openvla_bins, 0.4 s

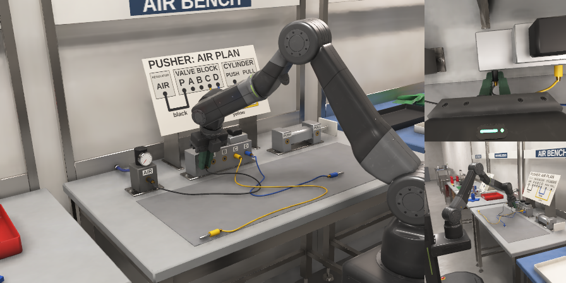R -24 72 1539, -14 82 56, 83 -21 51, 13. Base. Camera 583, -5 -95 -30

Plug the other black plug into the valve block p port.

128 128 127 128 127 128 53 128 128 128
